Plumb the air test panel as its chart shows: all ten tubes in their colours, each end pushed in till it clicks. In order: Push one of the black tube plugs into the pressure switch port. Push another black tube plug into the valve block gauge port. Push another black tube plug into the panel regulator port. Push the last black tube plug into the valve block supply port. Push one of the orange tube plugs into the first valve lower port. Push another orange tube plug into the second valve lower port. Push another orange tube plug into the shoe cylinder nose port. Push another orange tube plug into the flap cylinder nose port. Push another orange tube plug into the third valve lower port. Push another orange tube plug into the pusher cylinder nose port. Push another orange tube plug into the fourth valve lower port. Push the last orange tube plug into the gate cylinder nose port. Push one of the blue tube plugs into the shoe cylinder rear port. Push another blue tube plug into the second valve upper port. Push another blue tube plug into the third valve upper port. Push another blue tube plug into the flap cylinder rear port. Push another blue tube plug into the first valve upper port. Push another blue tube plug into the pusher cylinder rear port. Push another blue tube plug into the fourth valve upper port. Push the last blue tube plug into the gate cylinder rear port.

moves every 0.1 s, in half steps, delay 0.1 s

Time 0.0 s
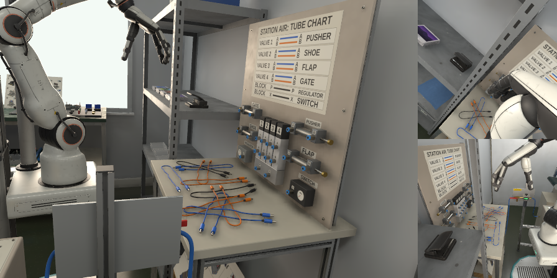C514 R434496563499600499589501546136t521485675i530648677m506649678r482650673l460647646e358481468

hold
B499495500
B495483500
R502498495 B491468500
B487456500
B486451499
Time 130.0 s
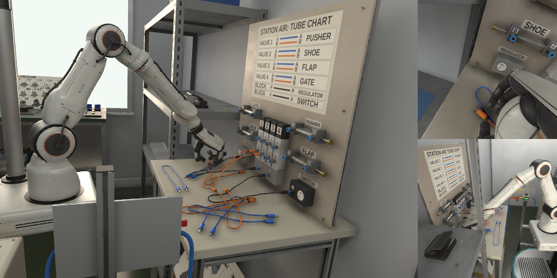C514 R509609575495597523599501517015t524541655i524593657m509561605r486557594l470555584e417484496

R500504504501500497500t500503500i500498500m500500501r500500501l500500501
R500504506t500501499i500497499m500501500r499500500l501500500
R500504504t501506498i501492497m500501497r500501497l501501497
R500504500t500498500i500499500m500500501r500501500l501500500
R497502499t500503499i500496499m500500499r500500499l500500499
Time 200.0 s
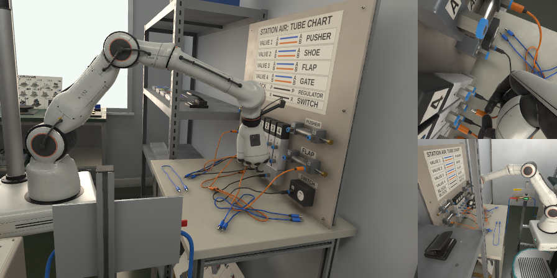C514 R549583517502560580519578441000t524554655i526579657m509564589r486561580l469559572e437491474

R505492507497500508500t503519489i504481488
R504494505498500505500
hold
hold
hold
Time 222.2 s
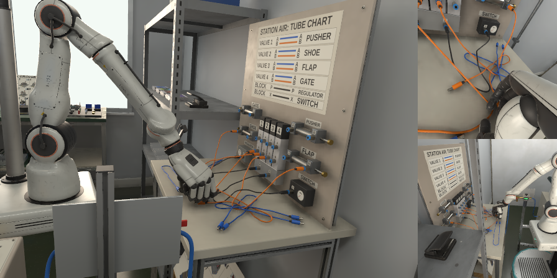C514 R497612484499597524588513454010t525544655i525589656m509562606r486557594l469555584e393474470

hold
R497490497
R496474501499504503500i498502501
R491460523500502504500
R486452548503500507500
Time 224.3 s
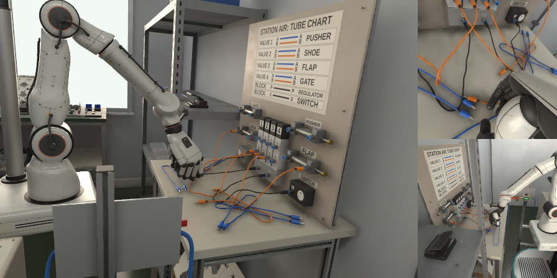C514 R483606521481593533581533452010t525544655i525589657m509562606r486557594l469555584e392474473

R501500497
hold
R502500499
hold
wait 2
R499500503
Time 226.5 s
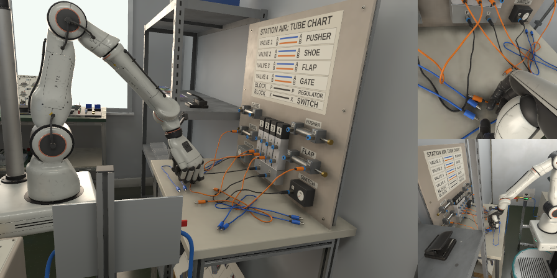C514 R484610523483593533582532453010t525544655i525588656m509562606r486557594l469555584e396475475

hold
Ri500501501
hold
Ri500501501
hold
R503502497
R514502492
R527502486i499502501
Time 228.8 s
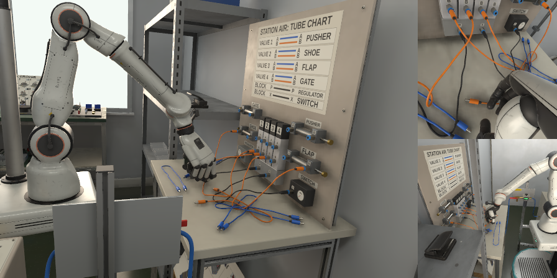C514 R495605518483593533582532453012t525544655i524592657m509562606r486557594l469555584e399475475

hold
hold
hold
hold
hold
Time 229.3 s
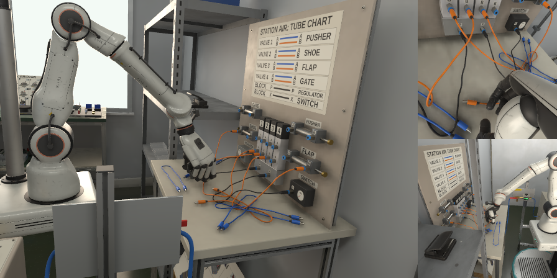C514 R495605518482593533582532453010t525544655i525590657m509562606r486557594l469555584e399475475

hold
hold
R501478497499500498500
R502462495498498494500
R505480492494496485500
R505512492494494479500
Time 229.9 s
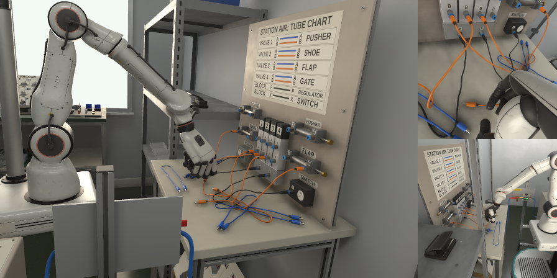C514 R496601517486594531584528453010t525544655i525589657m509562606r486557594l469555584e395474474

R509518496495490476500
R513506499495488476500t500497500i499503500
R518494513497486475500t500495500i499504500
R522490524498484477500
R519500527498486484500
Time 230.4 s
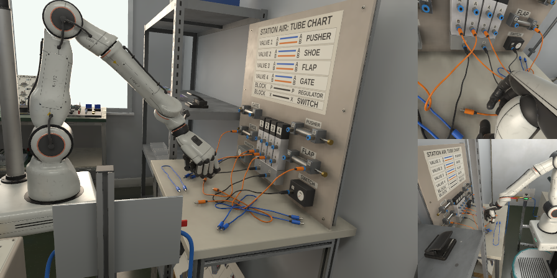C514 R500603517501596527592509461014t525541655i524592657m509562606r486557594l469555584e394474474

R513514523498490488500
R508522514499494492500
R501524508
R497520503502500499500
R498512501
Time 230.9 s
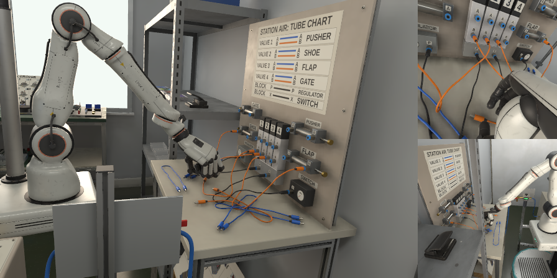C514 R504608523508596526595500469017t524539655i524593657m509562606r486557594l469555584e400475477

R499504498
hold
hold
hold
R500500500t500504499i500499499
R503504503t500507498i501496498m500500499r500501499l501500499
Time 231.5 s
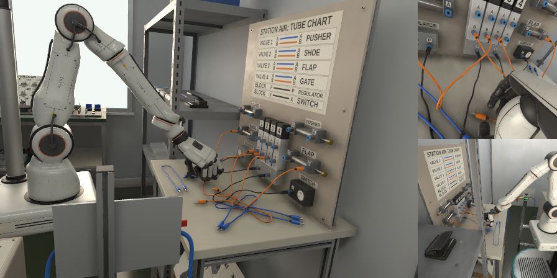C514 R504609523508596526595500469017t524539655i524593657m509562606r486557594l469555584e400475477

R508506503t500504500i500497500m499500500r499500500l501500500
R508506503500498500500t500501500i500498500m499500500
R504506500t501506498i501493497m500500496r500501497l500501498
R502508499t501513495i502487494r500500496l501500496
R502508499t500498501i500500501m500500502r500500501l500500501
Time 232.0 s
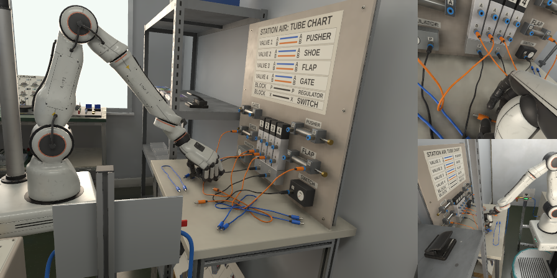C514 R505611524508596526596500470005t525548653i525586654m509562602r486557592l470556583e403476479

R506504498m500500503
R499498498t499490505m500500503
R496500500t499496502
Rt499500500
Rt500501499
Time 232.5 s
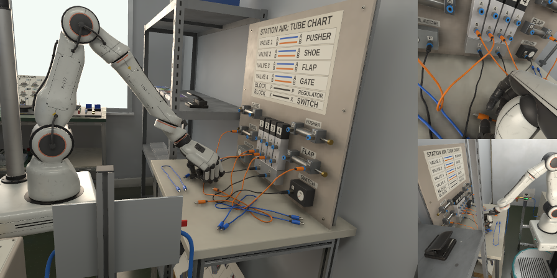C514 R505612524508596526596500470011t524543655i525589656m509562605r486557594l469556584e404476479

R500498500
hold
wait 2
R501500497
R505500496
R509498496
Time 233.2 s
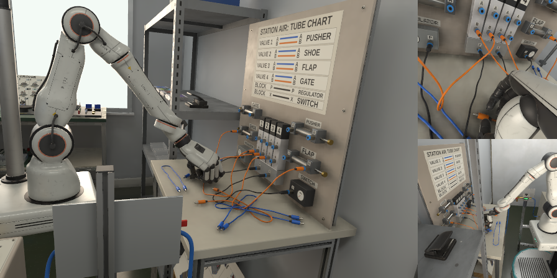C514 R506612524508596526595500470010t524544654i525589656m509562605r486557594l469556584e404477479

R510496498
R510496498
R507498497
R505502496502502499500
R501506497
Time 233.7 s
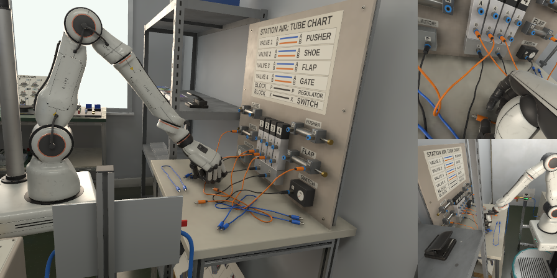C514 R508612523508596526595500470010t524544654i525589656m509562605r486557594l469556584e406477479

R499508498
R497510499
R499510498
R499498498t500500501
Ri499501501
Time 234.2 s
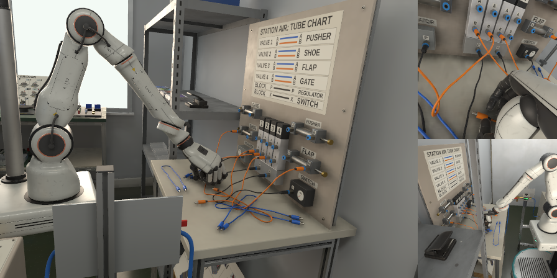C514 R509613523508596527595500470009t525544653i525588656m509562605r486557594l469556584e407477480

hold
hold
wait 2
R498496501t499500501
R498494501
R502494506
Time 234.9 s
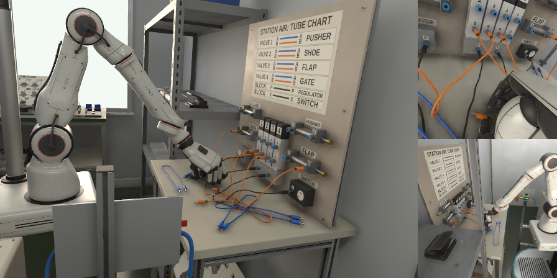C514 R509613523508596527595500470010t524544655i525589657m509562605r486557594l469556584e406477480

R504496509
R503498507t500500499
hold
hold
hold
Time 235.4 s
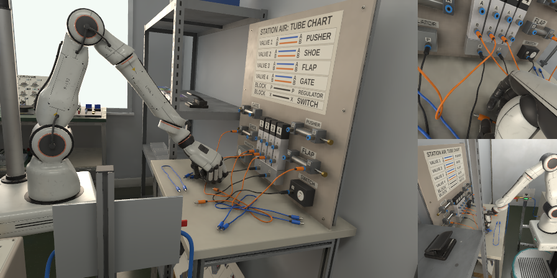C514 R509612525508596527595500469010t524544654i525589657m509562605r486557594l469556584e407477480

hold
R497500499
R497502499
R499504498
R499506498
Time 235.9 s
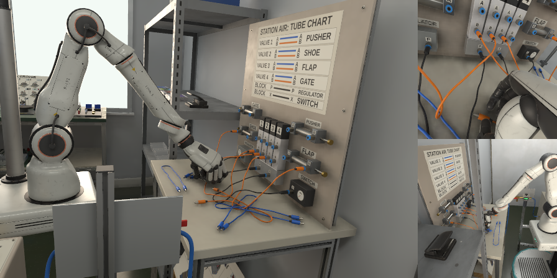C514 R509613525508596527595500470010t524544654i525589657m509562605r486557594l469556584e407477480

R500506500
R500508500t501500501
R499498498
hold
Rt500499501
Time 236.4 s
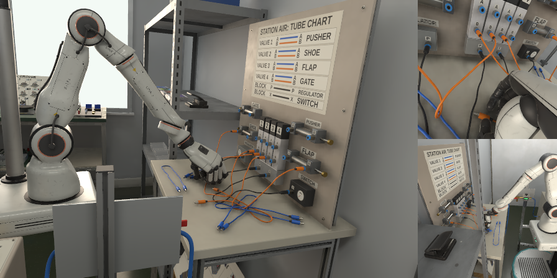C514 R509613525508596527595500469010t525545655i525589657m509562605r486557594l469556584e407477480

hold
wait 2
Rt500505500i501495500
R498500501
Ri501495500
R500502500t499502500i500495500
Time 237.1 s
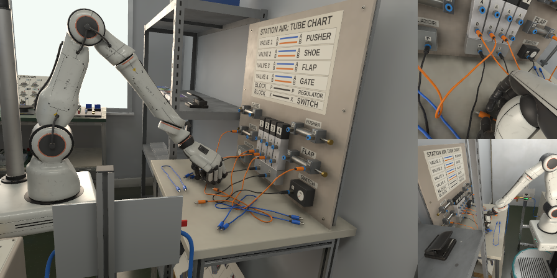C514 R509613525508596527595500470003t525549654i526584657m509562605r486557594l469556584e407477480

Rt499502500i500495500
R499500498i500495500
Rt500503500i501495500
Rt500501500i500498499
Rt501506497i501494496m500500497r500500497l501500498
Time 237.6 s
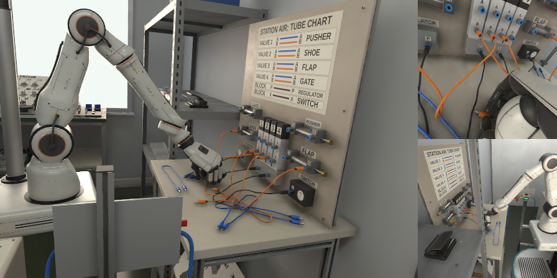C514 R509613525508596527595500470000t525551654i526579657m509562605r486557594l469556584e407477480

Rt501512494i502489493m500499495r500500496l501501496
Rt502514493i503487492r500500496
Rt501513495i502488494m500500495r500500496l501501496
Rt501508497i501492497m500500495r500500496l501501497
Rt501505498i501495498m500500496r500501496l501501497
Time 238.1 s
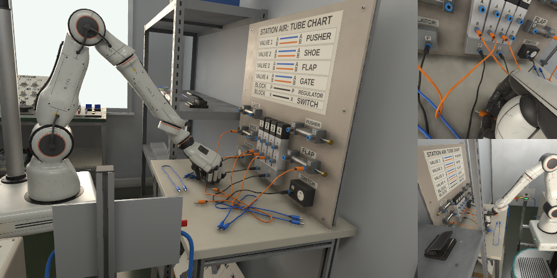C514 R509613525508596527595500470000t525553654i526578656m509561598r486557588l470557579e407478481

Rt501507497i501493497m500500496r500501496l500501497
R499498498t501510496i502491496m500500496r500501496l500501497
R499494498t501506497i501494497m500500496r500501496l500501497
R501484497499502498500m500501497r500501497l500501497
R502474495m500502498r499501497
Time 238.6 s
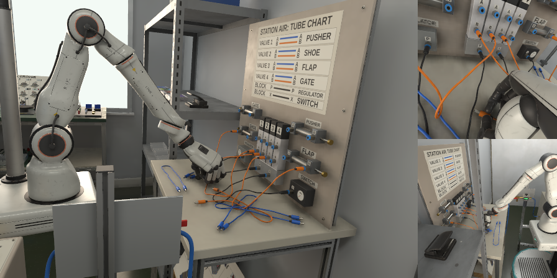C514 R509612525509596526595500469000t525552654i526578656m509562591r486559581l469559574e406477480

R500464489499506498500m500502498r499502498
R498452479499510498500
R495438464497518499500m500501499r500502499
R489430444496528501500t501508496i502492496
R482426430494534502500t501510496i502491495
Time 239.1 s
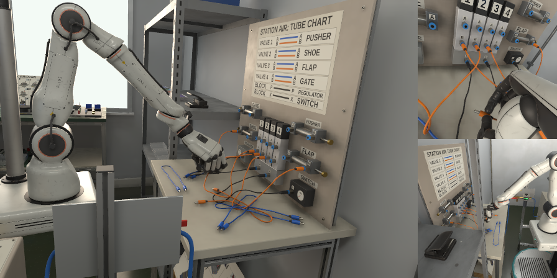C514 R509597516514596523589498455000t525552654i526578656m509564589r486561579l469559572e395474474

R478426425495534504500t501512495i502489494
R476424426496532506500t502513494i502488493
R475420430497530508500t502514493i502487492
R486418435498526511500
R506418438501526513500t502515493i503486493
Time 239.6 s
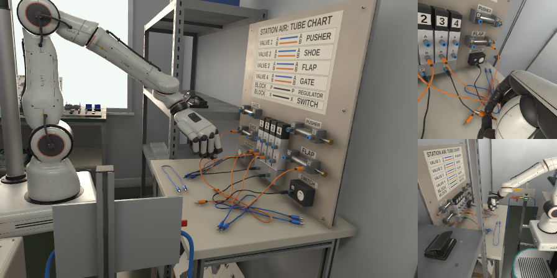C514 R504576497516597517573500432000t525553654i526578656m509564589r486561579l469559572e379474467

R535426442504526511500
R565442447506524510500
R586460450505522509500
R594472454505520507500
R598474454504520505500
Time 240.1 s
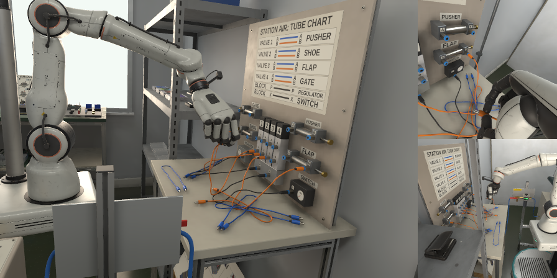C514 R519562485511597520557510419000t525553654i530577657m509564589r486561579l469559572e388474470

R594474455506518504500
R594470454508518503500
R590462451511518500500
R583458449512518498500
R579452444512518498500
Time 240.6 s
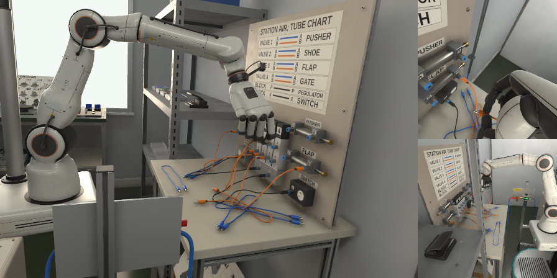C514 R545554473510596527542520411000t525553654i531577657m509564589r486561579l469559572e414479472

R574458446512516498500t503516492i499486492
R566468454511512496500
R557482465509510495500
R546498480505506496500
R534508493503502497500
